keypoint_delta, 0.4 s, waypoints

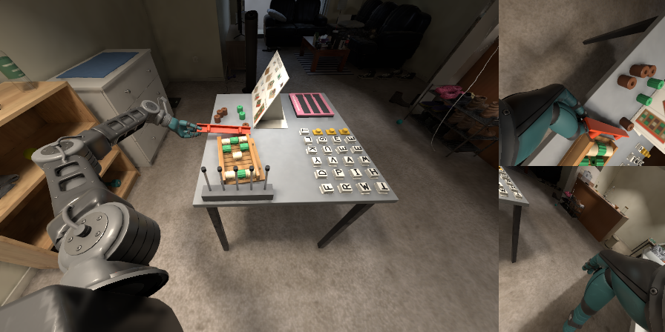R 409 394 -280, 0 100 0, 89 0 45, 96, tips 15 -12 123, 21 106 124, 4 106 125, -13 107 122. L -244 498 673, 99 10 -4, 9 -97 -24, 0, tips 15 -38 124, 24 -51 125, 6 -52 124, -11 -43 55. Base. Head 63 49. Camera 556, 0 75 66, 100 0 0

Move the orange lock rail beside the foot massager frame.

R500500500 L501509502500501499500500502t506465481i494521489m499514492r500500500 B500500500 E499500
